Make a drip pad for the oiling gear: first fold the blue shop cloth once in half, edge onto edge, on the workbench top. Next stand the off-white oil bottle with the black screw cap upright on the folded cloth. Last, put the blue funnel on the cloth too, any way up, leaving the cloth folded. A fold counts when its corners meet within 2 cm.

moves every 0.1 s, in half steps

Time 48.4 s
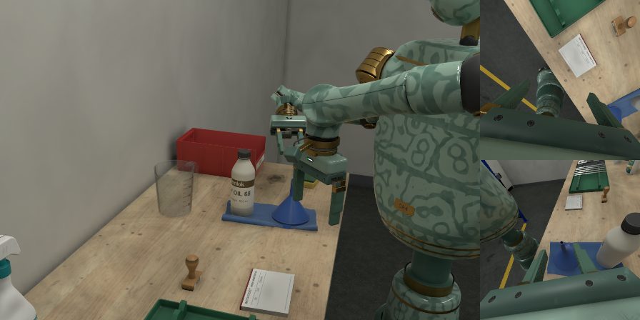C520 R543620587507556417400500491050e610599631 L543610472500600501450500587110e592532423

hold
hold
hold
hold
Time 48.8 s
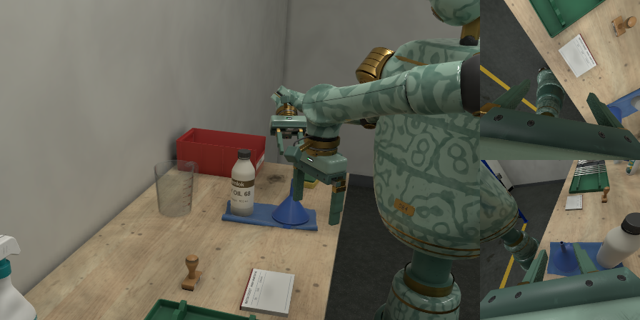C520 R543620587507556417400500491050e610599631 L543610472500600501450500587110e592532423

hold
hold
hold
hold
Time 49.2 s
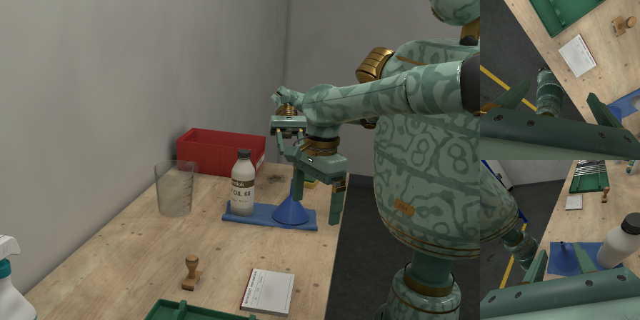C520 R543620587507556417400500491050e610599631 L543610472500600501450500587110e592532423

done
